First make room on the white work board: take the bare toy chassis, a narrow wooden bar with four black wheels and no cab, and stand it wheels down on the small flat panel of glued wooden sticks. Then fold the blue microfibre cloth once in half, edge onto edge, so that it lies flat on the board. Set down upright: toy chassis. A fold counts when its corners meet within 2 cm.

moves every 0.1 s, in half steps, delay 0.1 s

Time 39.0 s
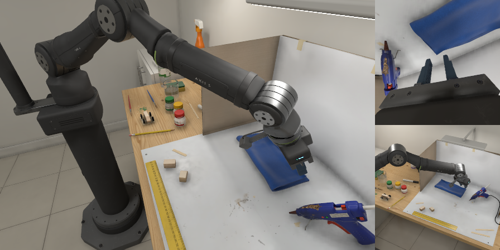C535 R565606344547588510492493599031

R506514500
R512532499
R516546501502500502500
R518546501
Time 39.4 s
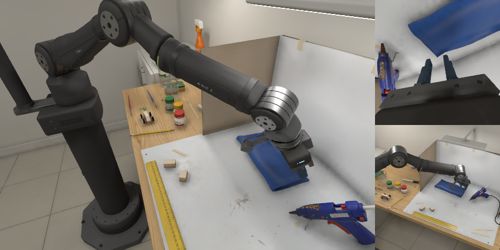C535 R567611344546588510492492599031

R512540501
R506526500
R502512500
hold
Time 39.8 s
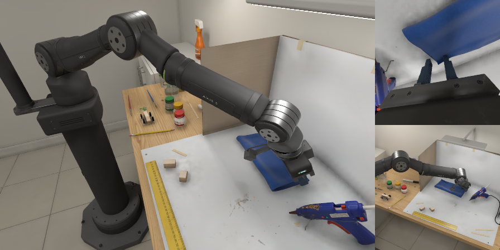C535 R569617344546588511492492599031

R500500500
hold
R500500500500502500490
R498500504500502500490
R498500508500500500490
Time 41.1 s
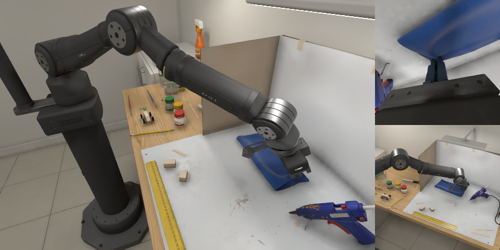C535 R569617347546588510493492599004

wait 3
R502490502
R502480504
R508480502
R512492497
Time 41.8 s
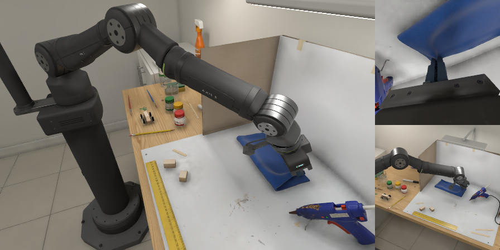C535 R570614347546588510493492599004

R512508495
R508514494
R504514496
hold
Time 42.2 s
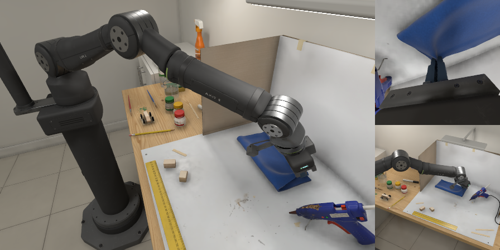C535 R571616346546588511493492599004

hold
hold
R500500500500500500520
hold
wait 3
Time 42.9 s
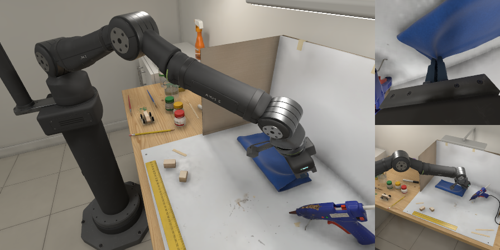C535 R571616346546588510493492599022

hold
R498492500
R494476498
R486452497
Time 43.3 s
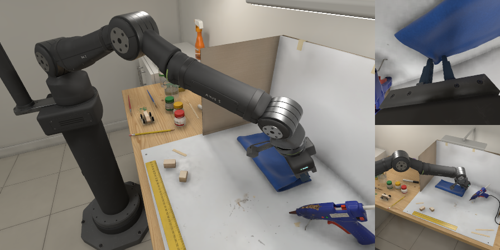C535 R571615346546588510493492599024

R476432497
R452422496498500504509
R420426496497500512500
R394434495497500516517
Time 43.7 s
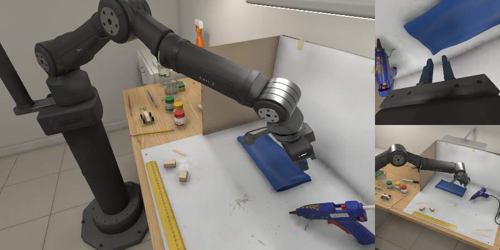C535 R564602346545589510493493600024

R386444495497500518500
R388448497497500518513
R400454497497500516500
R418462498499500514503
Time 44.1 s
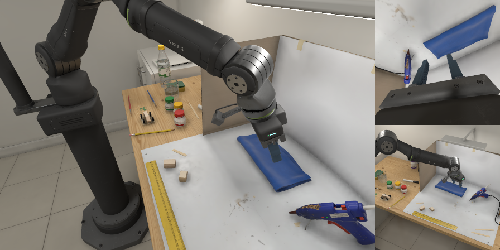C535 R541590345535594507494495600047

R440472497498500510500
R466486500500500508500
R484494501
R496500500500500502500
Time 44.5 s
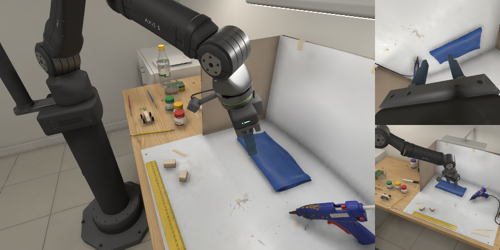C535 R530585345529596507495495600050

hold
hold
hold
hold
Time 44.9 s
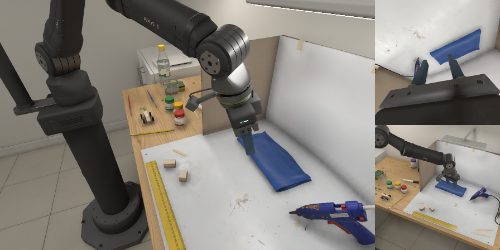C535 R530585344529596506495495600050

hold
hold
hold
hold
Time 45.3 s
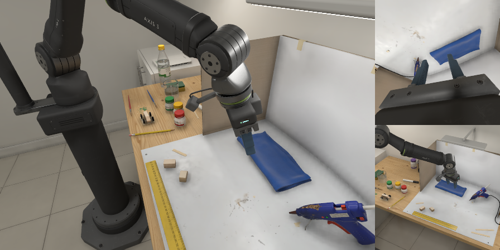C535 R530585344528596506495495600050

hold
hold
hold
hold
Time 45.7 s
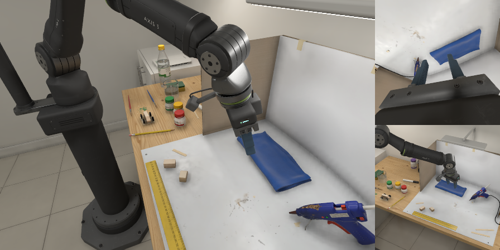C535 R530585344528596506495495600050

done
